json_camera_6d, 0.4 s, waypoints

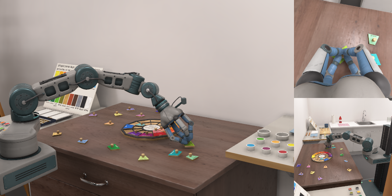R 172 171 1822, 61 79 -10, -78 57 -26, 9, tips 0 -11 154, 10 0 153, 0 17 157, -19 0 157. Base. Camera 1508, -5 -97 -25
{"arm": {"position": [0.172, 0.171, 1.822], "rotation": [0.142, -0.236, -0.961, -0.780, 0.571, -0.255], "gripper": 0.009, "thumb": [0.000, -0.011, 0.154], "index": [0.010, 0.000, 0.153], "middle": [0.000, 0.017, 0.157], "ring": [-0.019, 0.000, 0.157]}, "base": [0.000, 0.000, 0.000]}

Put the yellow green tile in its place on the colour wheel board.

{"arm": {"position": [0.155, 0.130, 1.855], "rotation": [0.273, -0.250, -0.929, -0.711, 0.598, -0.370], "gripper": 0.000, "thumb": [0.000, -0.009, 0.153], "index": [0.006, 0.000, 0.151], "middle": [0.000, 0.004, 0.151], "ring": [-0.006, 0.000, 0.151]}, "base": [0.000, 0.000, 0.000]}
